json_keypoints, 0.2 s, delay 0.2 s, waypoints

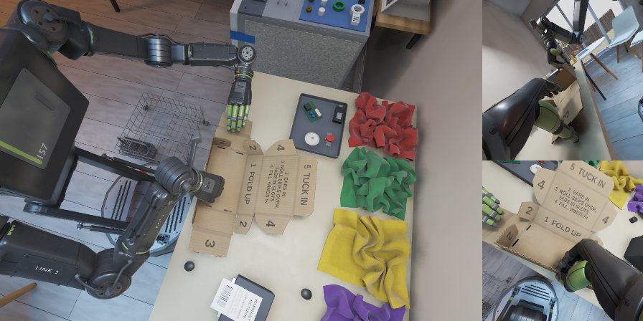R 422 -5 892, -37 27 -89, 91 -9 -40, 0, tips 13 33 123, 20 44 122, 4 47 123, -12 48 122, -28 49 109. L 474 237 844, -3 -55 -84, 4 84 -55, 96, tips 15 9 124, 21 -103 125, 4 -103 125, -13 -103 122, -28 -102 104. Base. Camera 565 -213 1615, -6 37 -93, 99 12 -1
{"right": {"points": [466.5, -37.0, 998.6, 413.3, -4.0, 895.7, 431.6, -5.7, 887.7], "thumb": [12.8, 33.1, 122.8], "index": [20.5, 43.8, 121.7], "middle": [4.1, 47.3, 123.3], "ring": [-12.2, 48.1, 121.9], "little": [-27.6, 49.3, 109.4]}, "left": {"points": [478.1, 302.1, 944.5, 476.9, 285.2, 812.3, 471.8, 188.2, 875.7], "thumb": [15.3, 9.3, 123.9], "index": [20.9, -102.5, 125.3], "middle": [4.3, -102.9, 125.3], "ring": [-12.7, -102.9, 121.6], "little": [-28.0, -101.7, 103.8]}, "base": [0.0, 0.0, 0.000]}

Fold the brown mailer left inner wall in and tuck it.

{"right": {"points": [464.8, -37.6, 993.4, 411.2, -4.2, 890.9, 429.4, -5.9, 882.8], "thumb": [17.2, 66.6, 105.9], "index": [18.6, 27.6, 111.6], "middle": [4.7, 43.6, 120.8], "ring": [-12.2, 46.0, 120.9], "little": [-27.5, 49.2, 109.4]}, "left": {"points": [485.0, 289.8, 948.9, 477.2, 270.6, 817.2, 480.4, 174.5, 882.1], "thumb": [14.9, 8.7, 124.2], "index": [20.8, -102.7, 125.5], "middle": [4.4, -102.1, 125.8], "ring": [-12.7, -102.5, 121.6], "little": [-27.7, -101.0, 104.0]}, "base": [-0.1, 0.0, 0.000]}
